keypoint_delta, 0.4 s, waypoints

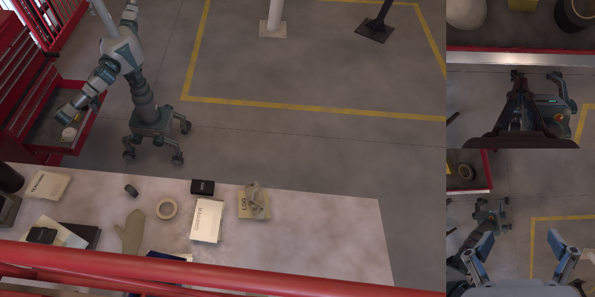R -901 1147 1886, 0 100 0, 12 0 99, 96. L -961 1615 1350, -24 97 3, 12 0 99, 0. Base. Camera 1727, -1 84 54, 100 1 0

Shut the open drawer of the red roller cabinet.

R500500500499500500499500500 L505525500501500504499500496 B500500500
